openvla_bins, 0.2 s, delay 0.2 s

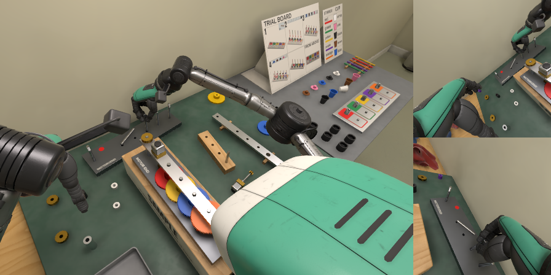R -197 -62 747, -13 69 71, -96 -26 7, 0, tips 15 41 123, 20 58 126, 3 53 125, -10 40 66, -22 40 59. L -241 75 406, -8 66 75, 62 62 -48, 96, tips 15 12 123, 21 -106 124, 4 -106 125, -13 -107 122, -28 -104 102. Base. Camera 621, 8 -66 -75

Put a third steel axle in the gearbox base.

128 129 129 128 128 128 0 128 128 128 128 128 128 128 128 128 128 128 128 128 128 128 128 128 128 128 128 128 255 128 128 128 128 128 128 128 128 128 128 128 128 128 128 128 128 128 128
